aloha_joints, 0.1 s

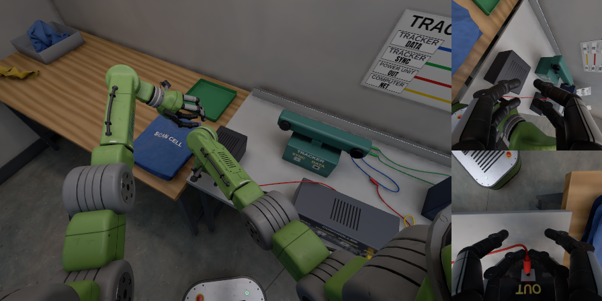R joints -27 6 54 27 29 -102 4, 529 11 891, 5 -3 -100, 58 82 0, 59, tips 18 -37 147, 18 38 147, -18 8 143, -18 -8 143. L joints 1 18 71 9 80 -109 127, 638 31 1115, 11 -70 -70, -4 -71 70, 20, tips 18 18 146, 18 -18 147, -18 -18 147, -18 18 147. Torso joints 831. Base. Head -6 55. Camera 106 -7 1667, 57 -6 -82, -11 -99 0
[0.018, 0.311, 1.242, 0.148, 1.396, -1.906, 2.224, 0.16, 0.018, 0.018, 0.146, 0.018, -0.018, 0.147, -0.018, -0.018, 0.147, -0.018, 0.018, 0.147, -0.465, 0.102, 0.947, 0.463, 0.498, -1.782, 0.066, 0.47, 0.018, -0.037, 0.147, 0.018, 0.038, 0.147, -0.018, 0.008, 0.143, -0.018, -0.008, 0.143, 0.831, 0.000, 0.000, 0.000, -0.106, 0.958]

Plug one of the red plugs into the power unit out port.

[0.018, 0.312, 1.242, 0.148, 1.396, -1.906, 2.224, 0.16, 0.018, 0.018, 0.146, 0.018, -0.017, 0.147, -0.018, -0.019, 0.146, -0.018, 0.018, 0.147, -0.459, 0.112, 0.940, 0.461, 0.496, -1.778, 0.056, 0.47, 0.018, -0.037, 0.147, 0.018, 0.038, 0.147, -0.018, -0.008, 0.135, -0.018, 0.007, 0.134, 0.831, 0.000, 0.000, 0.000, -0.106, 0.957]
